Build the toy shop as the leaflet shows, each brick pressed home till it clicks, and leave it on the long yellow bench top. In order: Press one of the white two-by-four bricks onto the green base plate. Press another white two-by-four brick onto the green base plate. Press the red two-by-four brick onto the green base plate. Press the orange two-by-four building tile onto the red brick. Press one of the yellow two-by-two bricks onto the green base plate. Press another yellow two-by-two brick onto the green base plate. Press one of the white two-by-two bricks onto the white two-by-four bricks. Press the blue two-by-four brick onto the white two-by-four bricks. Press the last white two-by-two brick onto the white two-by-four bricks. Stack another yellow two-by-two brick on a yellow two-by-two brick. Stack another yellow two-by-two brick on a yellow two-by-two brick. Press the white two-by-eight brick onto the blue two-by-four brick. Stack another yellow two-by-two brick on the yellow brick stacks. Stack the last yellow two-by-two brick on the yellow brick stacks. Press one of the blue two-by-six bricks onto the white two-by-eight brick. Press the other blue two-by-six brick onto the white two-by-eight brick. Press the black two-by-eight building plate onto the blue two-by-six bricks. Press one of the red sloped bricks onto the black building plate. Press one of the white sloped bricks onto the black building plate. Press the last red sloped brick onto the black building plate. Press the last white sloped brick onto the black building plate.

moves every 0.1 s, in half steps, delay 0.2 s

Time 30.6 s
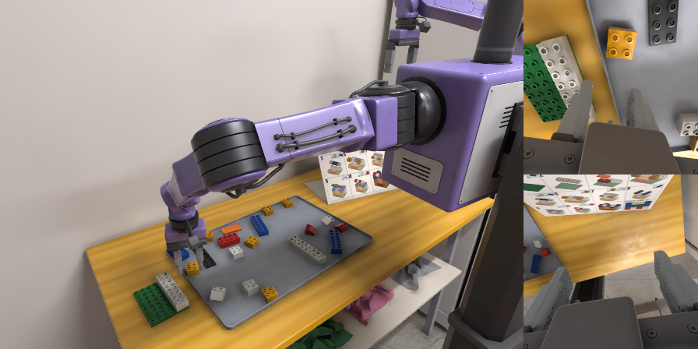C525 R615545548501600500588499548094e688513511 L452645422500600499600500510046e485545361

L549500610500594500500
L547498607500594500500
L542500593500594500500e484514569
L538502582500594500500e489516562
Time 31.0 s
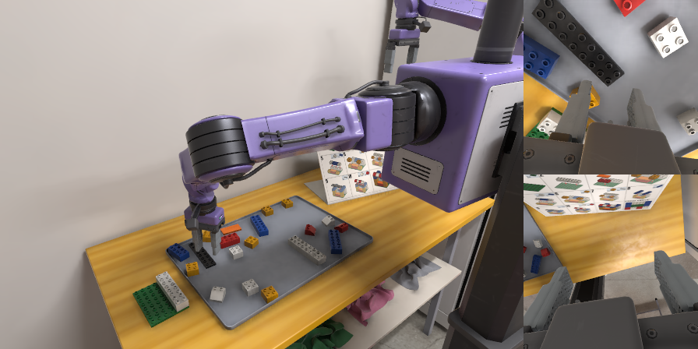C525 R615545548501600500588499548094e688513511 L459645441499600499589500455043e481547374

L535508572500584500500
L534512571500568500500
L530524564502542499500
L524532553
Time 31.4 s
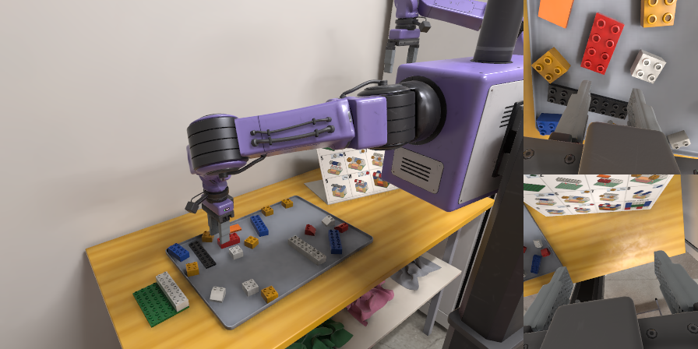C525 R615545547501600500588499548094e688513511 L465647455499600499556500417043e479549385

L515528531
hold
L501504502
hold
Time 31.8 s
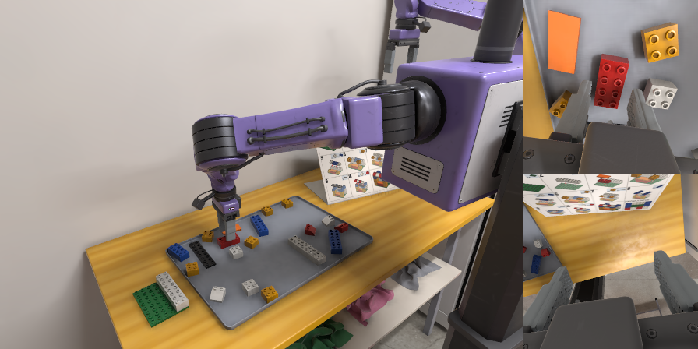C525 R615545548501600500588499548094e688513511 L468651462499600499548500412043e479552392

hold
L501514502
L501526502
L503536501
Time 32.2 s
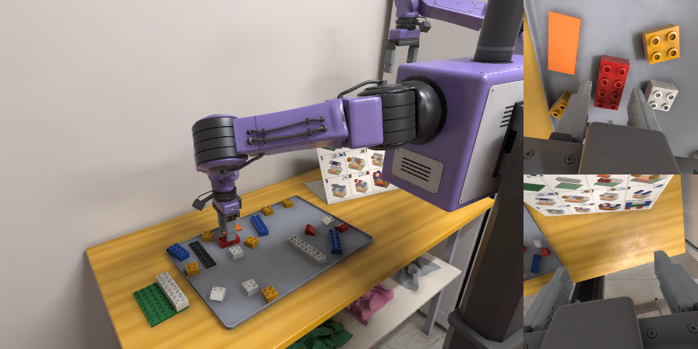C525 R615545547501600500588499548094e688513511 L468651462499600500549500413043e479552392

L502532499
L500520500
L500510500500500500460
L500502500500500500460
